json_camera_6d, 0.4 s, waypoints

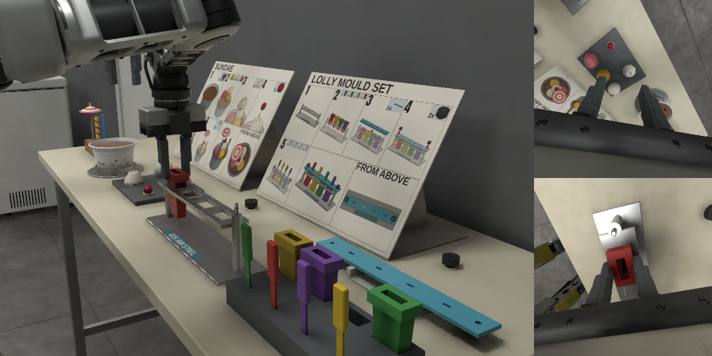R -169 -13 1012, 1 96 27, 86 -15 49, 29. L -300 -209 1151, 1 96 28, -95 -7 30, 46. Base. Camera 374, -1 -96 -27
{"right": {"position": [-0.169, -0.013, 1.012], "rotation": [-0.511, -0.232, 0.828, 0.859, -0.146, 0.490], "gripper": 0.029}, "left": {"position": [-0.300, -0.209, 1.151], "rotation": [-0.312, 0.266, -0.912, -0.950, -0.072, 0.304], "gripper": 0.046}, "base": [0.000, 0.000, 0.000]}

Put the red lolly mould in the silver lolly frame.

{"right": {"position": [-0.169, -0.003, 1.014], "rotation": [-0.511, -0.234, 0.827, 0.860, -0.148, 0.489], "gripper": 0.044}, "left": {"position": [-0.300, -0.209, 1.150], "rotation": [-0.312, 0.266, -0.912, -0.950, -0.072, 0.304], "gripper": 0.046}, "base": [0.000, 0.000, 0.000]}
